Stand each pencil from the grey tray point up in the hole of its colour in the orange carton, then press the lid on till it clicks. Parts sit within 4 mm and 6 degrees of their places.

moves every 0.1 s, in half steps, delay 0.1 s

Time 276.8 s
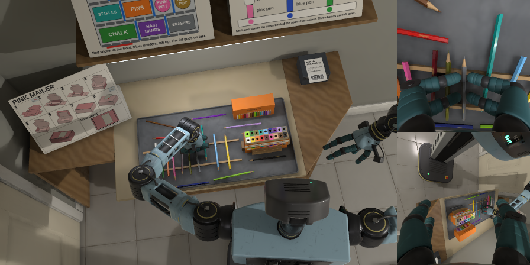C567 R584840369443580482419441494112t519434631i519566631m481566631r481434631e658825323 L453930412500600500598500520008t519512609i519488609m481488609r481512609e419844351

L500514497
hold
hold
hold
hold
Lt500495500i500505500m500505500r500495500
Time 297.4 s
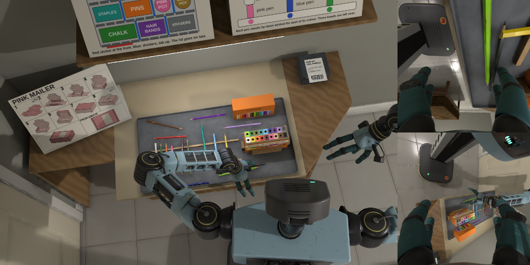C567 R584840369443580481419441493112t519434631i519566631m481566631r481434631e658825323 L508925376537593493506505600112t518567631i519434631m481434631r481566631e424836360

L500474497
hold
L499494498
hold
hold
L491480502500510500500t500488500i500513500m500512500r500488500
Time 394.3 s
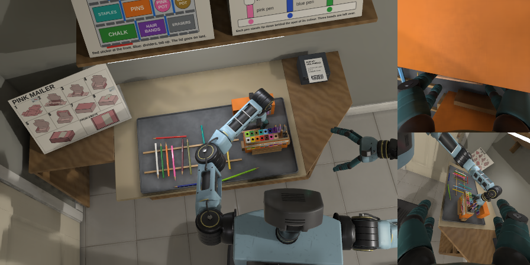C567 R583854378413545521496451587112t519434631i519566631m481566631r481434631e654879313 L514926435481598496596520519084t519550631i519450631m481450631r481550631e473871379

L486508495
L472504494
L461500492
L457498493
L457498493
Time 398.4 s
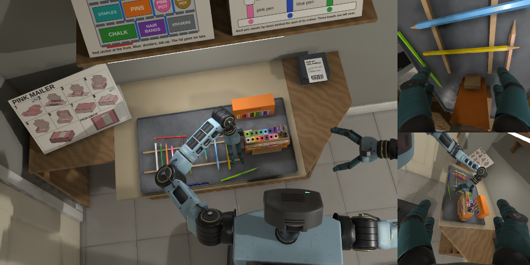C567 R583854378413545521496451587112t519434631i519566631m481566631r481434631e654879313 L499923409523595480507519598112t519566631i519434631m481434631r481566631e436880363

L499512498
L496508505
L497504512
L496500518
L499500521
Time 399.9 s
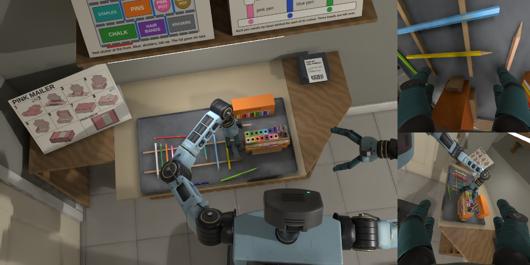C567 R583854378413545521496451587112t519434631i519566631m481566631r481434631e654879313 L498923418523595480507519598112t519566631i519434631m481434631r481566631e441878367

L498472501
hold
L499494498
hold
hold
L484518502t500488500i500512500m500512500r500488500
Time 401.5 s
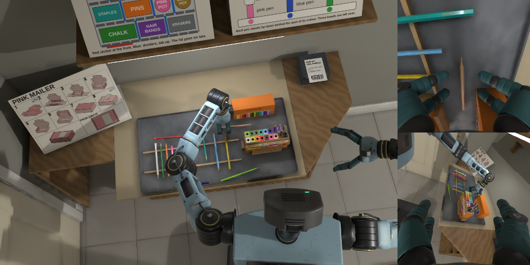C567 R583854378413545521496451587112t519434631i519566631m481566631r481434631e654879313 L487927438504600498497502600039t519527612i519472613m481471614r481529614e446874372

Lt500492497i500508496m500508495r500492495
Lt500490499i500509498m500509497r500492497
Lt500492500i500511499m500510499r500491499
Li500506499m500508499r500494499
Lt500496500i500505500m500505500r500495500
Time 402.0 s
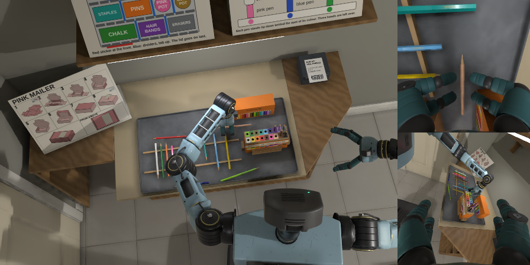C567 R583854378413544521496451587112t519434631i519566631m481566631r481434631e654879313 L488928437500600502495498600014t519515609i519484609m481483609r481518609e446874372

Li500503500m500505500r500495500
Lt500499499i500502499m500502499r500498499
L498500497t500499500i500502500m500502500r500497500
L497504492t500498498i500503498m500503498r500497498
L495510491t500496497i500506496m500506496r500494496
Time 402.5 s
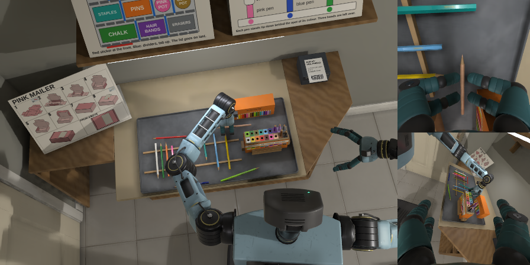C567 R583854378413544521496451587112t519434631i519566631m481566631r481434631e654879313 L488928437500600502495498600008t519512609i519488609m481487608r481513609e446874372

L495518494t500500501i500500501m500501500r500499500
L496522495t500501502i500499502m500499502
L498524497t500502502
L498524497
L498520497i500499500
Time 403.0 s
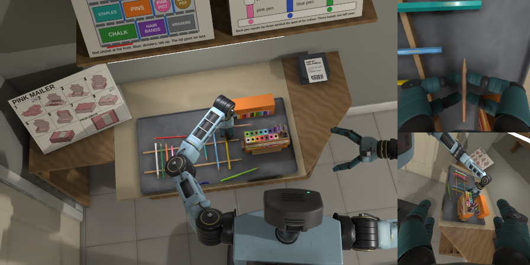C567 R583854378413544521496451587112t519434631i519566631m481566631r481434631e654879313 L487933436500600501495499600007t519512609i519489609m481489609r481512609e445876371

L499514498
L500508497
hold
hold
hold
hold
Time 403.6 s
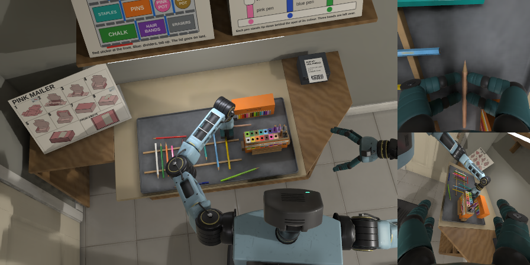C567 R583854378413545521496451587112t519434631i519566631m481566631r481434631e654879313 L487934436500600502495498600008t519512609i519488609m481488609r481512609e446877371

Lt500495500i500505500m500505500r500495500
hold
Lt500495500i500505500m500505500
Lt500499499i500501499m500501499r500499499
L499498498t500498498i500504497m500504497r500497497
hold
L499494498m500503497
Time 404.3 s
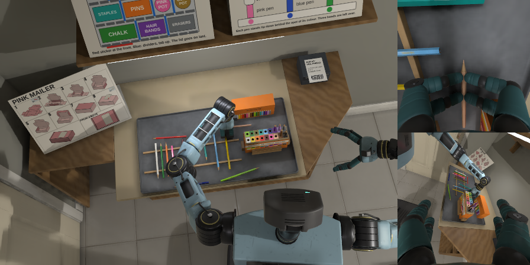C567 R583854378413544521496451587112t519434631i519566631m481566631r481434631e654879313 L488934436500600502495498600000t519508609i519492608m481493608r481508608e446877371

L499490498
L499482498
L499468498t500498498m500503498r500497498
L499464498i500503498r500496498
L499472498t500497498i500504497m500504497
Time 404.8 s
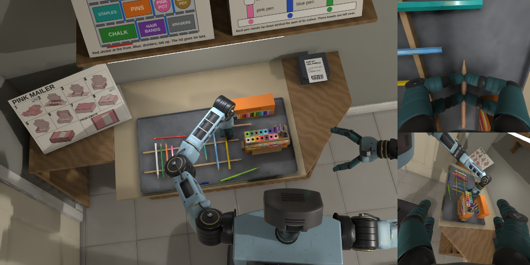C567 R583854378413544521496451587112t519434631i519566631m481566631r481434631e654879313 L487930436500600502495498600000t519507608i519493608m481493608r481508608e445875371

Lm500505497r500495497
Li500505496
Li500506496m500506496r500494496
Lt500496497i500506495
L497496500i500507495m500507495r500493495
L484478495502510496500t500495496i500507494m500508494r500492494
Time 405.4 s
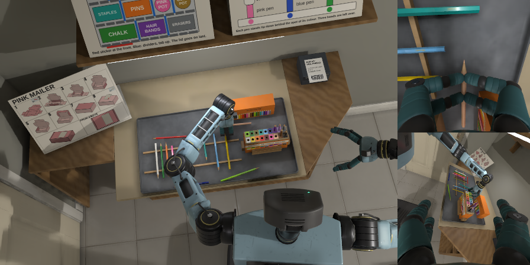C567 R583854378413544521496451587112t519434631i519566631m481566631r481434631e654879313 L487928436500600502495498600000t519507608i519493608m481493608r481508608e445875371

L466454488505524491500i500508494
L459428483509542483500
L463412481515556476500
L478406481518566471500
L494408482522572470500
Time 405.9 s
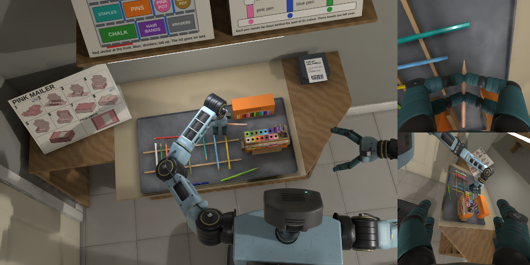C567 R583854378413544521496451587112t519434631i519566631m481566631r481434631e654879313 L482917434511599507518492598000t519507608i519493608m481493608r481507608e433871365

L509414483527574469500
L519420483530576470500
L527428482535574470500
L531436481538572471500
L534442479544570471500
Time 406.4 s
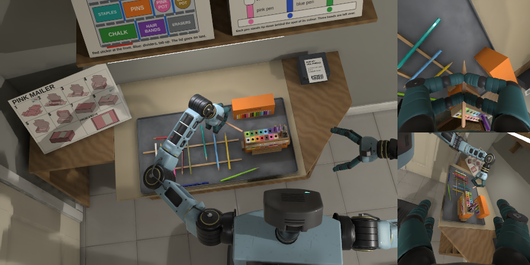C567 R583854378413544521496451587112t519434631i519566631m481566631r481434631e654879313 L485900431536592514560466572000t519507608i519493608m481493608r481507608e426868359

L536448478546568472500
L539452478551566471500
L539456478555564473500
L539460478558560473500
L540464477562556475500
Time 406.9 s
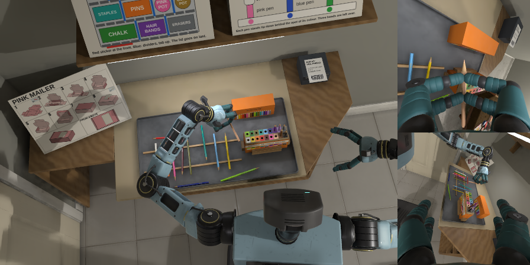C567 R583854378413544521496451587112t519434631i519566631m481566631r481434631e654879313 L493890427560577521574436522000t519507608i519493608m481493608r481507608e421870352

L540466477565552476500
L542468475567548476500
L543470477570544476500
L547474476571540478500
L552474475575536480500e505544474
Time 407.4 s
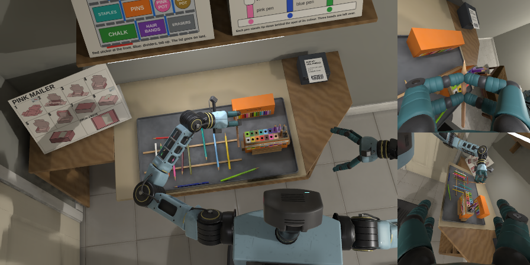C567 R583854378413545521496451587112t519434631i519566631m481566631r481434631e654879313 L503883422579554527561429465000t519507607i519493608m481493608r481507608e418874346

L558476473578532480500e510548477
L565474473579526482500
L572474472579520482500
L582476472581516483500
L589478472579510485500t500496498
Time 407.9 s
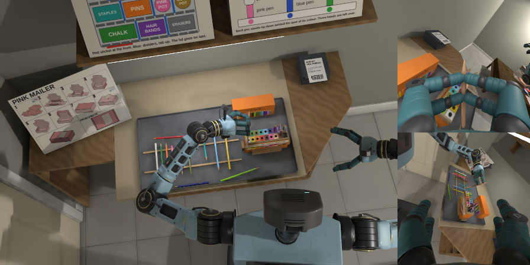C567 R583854378413545521496451587112t519434631i519566631m481566631r481434631e654879313 L516877418591527532542455421000t519507607i519493608m481493608r481507608e421884342

L593484474573506487500
L593488474564502488500
L584494478551500491500
L569498485540498492500
L545500490525498496500
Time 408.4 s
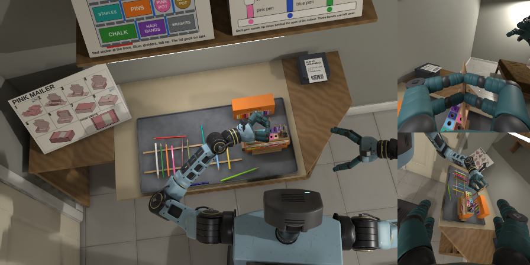C567 R583854378413545521496451587112t519434631i519566631m481566631r481434631e654879313 L534874413593504537537494407000t519507608i519493608m481493608r481507608e431895343

hold
L506500495504500499500
Li500508493r500492493
hold
hold
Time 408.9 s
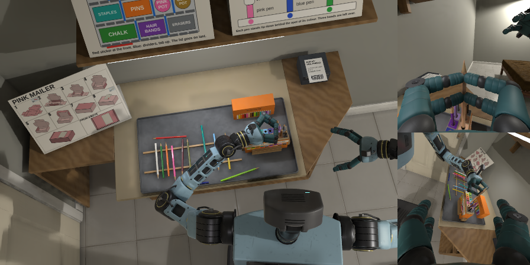C567 R583854378413545521496451587112t519434631i519566631m481566631r481434631e654879313 L539875413593500537537500407000t519507608i519493608m481493608r481507608e433897343

L503506500
L507512502
L507514502
L504512502
L500508500
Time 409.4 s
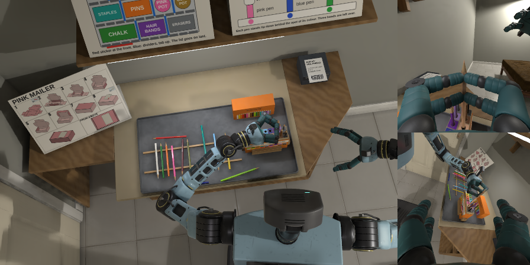C567 R583854378413544521496451587112t519434631i519566631m481566631r481434631e654879313 L540877413593500537537500407000t519507608i519493608m481493608r481507608e434898343

hold
L499502498
hold
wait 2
L498504497
L499508496
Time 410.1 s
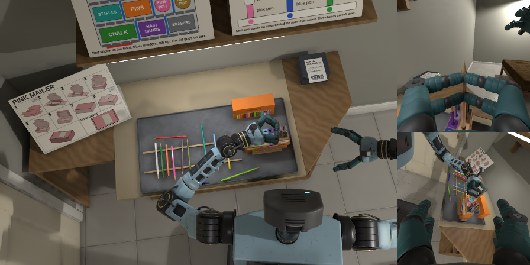C567 R583854378413544521496451587112t519434631i519566631m481566631r481434631e654879313 L540877413593500537537500407000t519507608i519493608m481493608r481507608e434898343

L499516496
L500522497
L499530498
L499540498
L497554500
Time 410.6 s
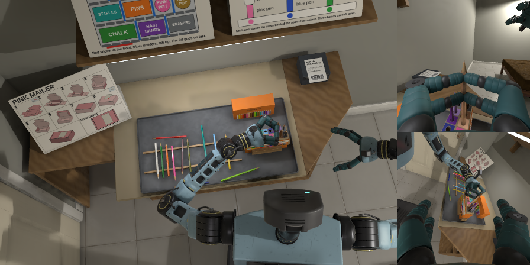C567 R583854378413544521496451587112t519434631i519566631m481566631r481434631e654879313 L540883413593500537537500407000t519507608i519493608m481493608r481507608e435900341

L497562500
L497548500
L499528498
hold
hold
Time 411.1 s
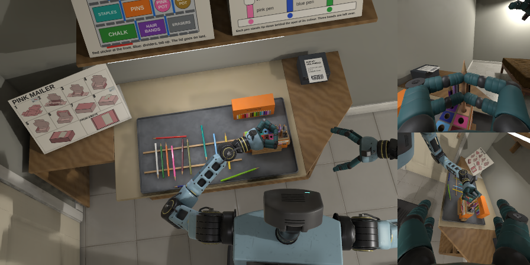C567 R583854378413545521496451587112t519434631i519566631m481566631r481434631e654879313 L540891413593500537537500407000t519507608i519493608m481493608r481507608e438904337

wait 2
Lt500498499i500504497m500504497r500495496
L499498498t500501500i500500501m500499500r500501500
Lt500502500i500498500m500498500r500502500
Lt500504500i500496500m500496500r500504500
hold
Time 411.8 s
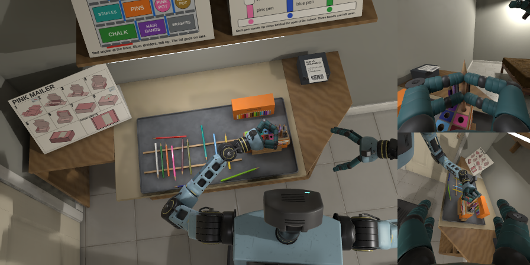C567 R583854378413544521496451587112t519434631i519566631m481566631r481434631e654879313 L540891413593500537537500407000t519509608i519492609m481492608r481509608e438904337

Li500497500
Lm500498501r500501501
Lt500501501r500501501
hold
L495498496
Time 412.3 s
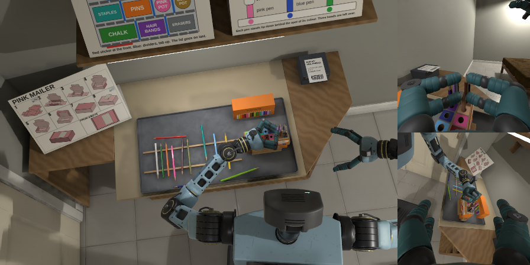C567 R583854378413544521496451587112t519434631i519566631m481566631r481434631e654879313 L540891413593500537537500407007t519512609i519489609m481488609r481512609e438904337

L488494494
L477486490i500499501
L469470486
L467448483
L468424484
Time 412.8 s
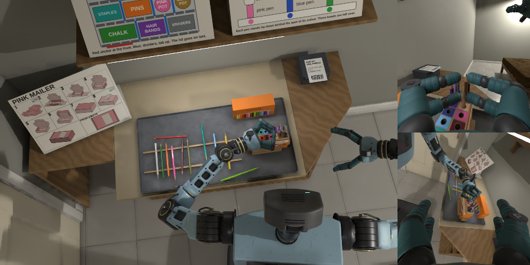C567 R583854378413544521496451587112t519434631i519566631m481566631r481434631e654879313 L535887412593500537537500407008t519512609i519488609m481488609r481512609e433901336

L472402486
L478408491
L487438493
L494470495
L498488497
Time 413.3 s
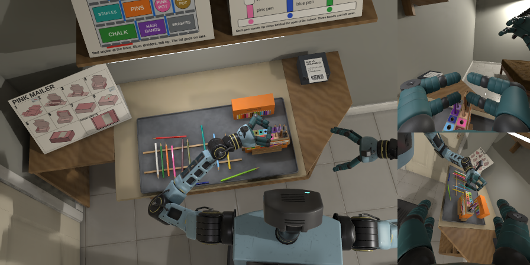C567 R583854378413544521496451587112t519434631i519566631m481566631r481434631e654879313 L531873410593500537537500407008t519512609i519488609m481488609r481512609e427894339

hold
hold
L488494497484500499500t500506500i500494500m500494500r500506500
L474492492467500500500t500515502i500485502m500484502r500516502
L452494487446498501500t500526513i500472516m500472516r500528516
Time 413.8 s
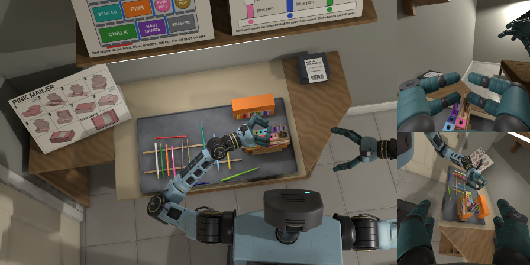C567 R583854378413544521496451587112t519434631i519566631m481566631r481434631e654879313 L530872410593503537537494407019t519518610i519483610m481483610r481517610e425892339

L433504478430496501500t500530520i500467521m500467521r500533521
L412512471418490502500t500521517
L406518466417484503500
L420518471431484505500t500505503m500495503r500505503
L442516477450486503500
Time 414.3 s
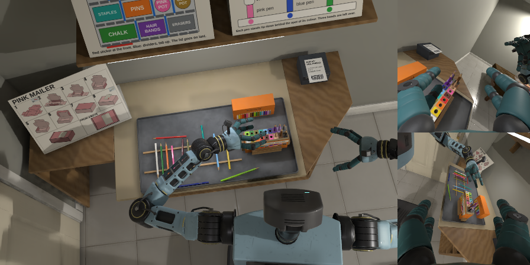C567 R583854378413544521496451587112t519434631i519566631m481566631r481434631e654879313 L514874405590523537544449426082t519548631i519450631m481450630r481550630e411873330

L457512483464488502500
L462512486470488503500
L466512486472490504500
L468512484474490502500
L456516479461484502500e495510458
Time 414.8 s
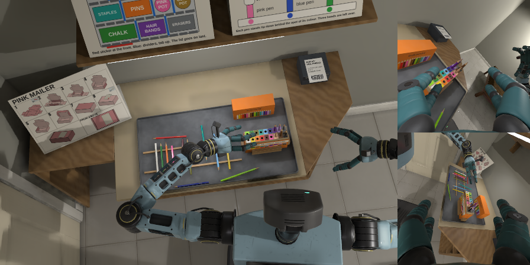C567 R583854378413544521496451587112t519434631i519566631m481566631r481434631e654879313 L505877402586533538550435443084t519550631i519450631m481450631r481550631e406858324

L429524476445472504500e501558436
L406534474431458505500e507570424
L395544472426450506500e511562423
L394548470425444507500e511544429
L400550471426440506500e510526441
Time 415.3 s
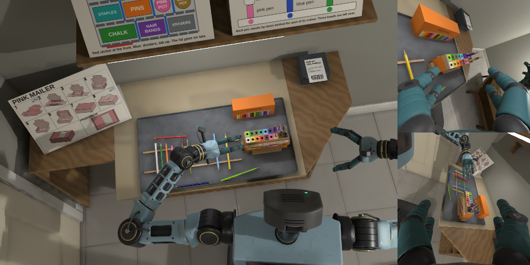C567 R583854378413544521496451587112t519434631i519566631m481566631r481434631e654879313 L489884397575552540560420491084t519550631i519450631m481450631r481550631e408870310

L404552470428436508500
L410552471431434505500
L414552470434430506500
L418554472435428504500e509510475
L422558474436426506500e507510487
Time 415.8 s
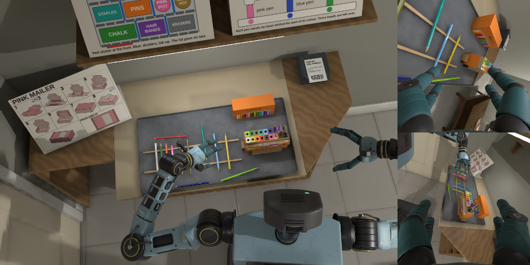C567 R583854378413545521496451587112t519434631i519566631m481566631r481434631e654879313 L470895391555574540550433555084t519550631i519450631m481450631r481550631e410873301

L427560478439422506500e503504490
L433564478443420508500e503508498
L439566479446418509500e501506504
L445564481452420509500e497498510
L454562483456424509500
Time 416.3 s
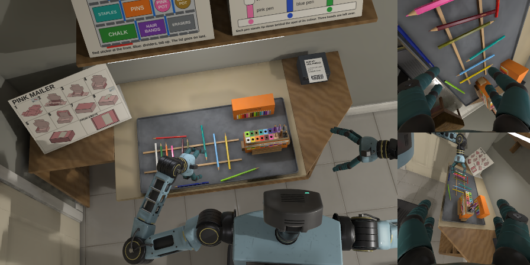C567 R583854378413545521496451587112t519434631i519566631m481566631r481434631e654879313 L456909387532590531509465593084t519550631i519450631m481450631r481550631e411874300

L465558487466438508500
L474554490476456505500
L485540494486476505500
L494524495494488502500
hold
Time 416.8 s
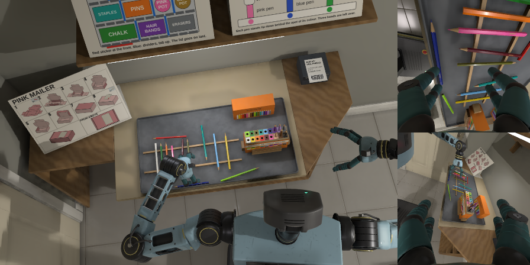C567 R583854378413545521496451587112t519434631i519566631m481566631r481434631e654879313 L450919385520595523481481596084t519550631i519450631m481450631r481550631e410872302

hold
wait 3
L499506498
L497512500
L494518499
L494520499e503508498
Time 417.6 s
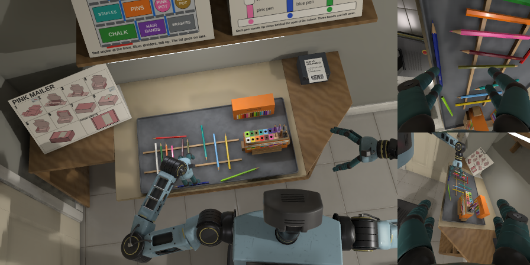C567 R583854378413545521496451587112t519434631i519566631m481566631r481434631e654879313 L450921385520595523480481596084t519550631i519450631m481450631r481550631e410872302

L496520498e506514498
L497516500e507516500
L498512504e502510503
L497504510e499502511
L500502513e495496516
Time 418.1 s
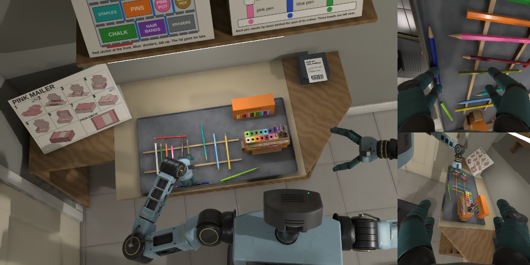C567 R583854378413545521496451587112t519434631i519566631m481566631r481434631e654879313 L449924386520595523480481596085t519550631i519449631m481450631r481550631e411874302

L499502516e495494516
L499504516i500503501
L498506514
L498506517i500507502
L498506514i500505501
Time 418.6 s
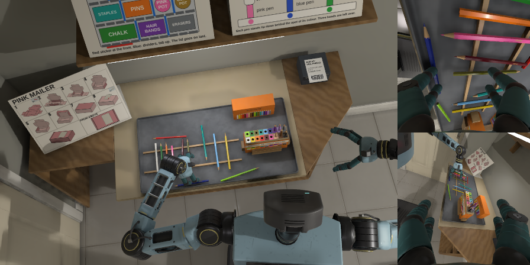C567 R583854378413545521496451587112t519434631i519566631m481566631r481434631e654879313 L449925389520595522480482596086t519550631i519448631m481450631r481550631e409873306

L499500508i500504501
L500492503i500506501
L500480503i500507501
L501470502i500507501
L500474500i500501500
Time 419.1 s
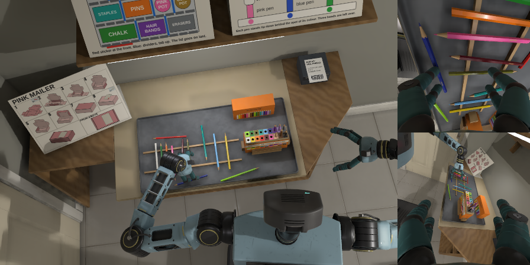C567 R583854378413545521496452587112t519434631i519566631m481566631r481434631e654879313 L449923390520595522480482596082t519550631i519452631m481450631r481550631e409872307

L502484499i500498500
hold
Li500497500
hold
hold
hold
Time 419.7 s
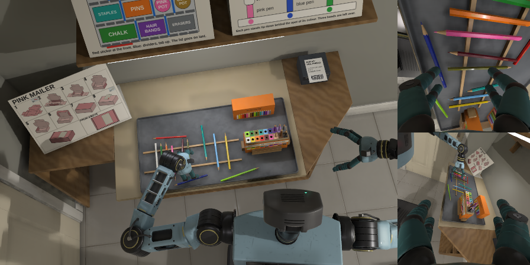C567 R583854378413545521496451587112t519434631i519566631m481566631r481434631e654879313 L449920391520595523480481596084t519550631i519450632m481450631r481550631e409872307

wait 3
L490502487
L479504476
L470506468
L469506466
L476510475
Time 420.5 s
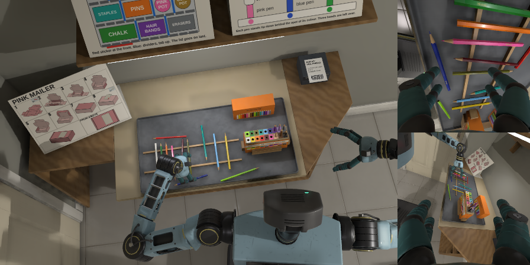C567 R583854378413545521496451587112t519434631i519566631m481566631r481434631e654879313 L445921386520595523480481596084t519550631i519450632m481450631r481550631e412876300

L486516485
L495518494
L499518496
L500514497
L499510498
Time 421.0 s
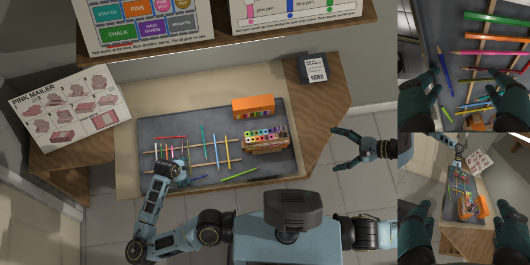C567 R583854378413545521496451587112t519434631i519566631m481566631r481434631e654879313 L443925385520595523480481596083t519550631i519451632m481450631r481550631e413877298

L497506502i500499499
L496502508
L497502512
L497500515
L495500516
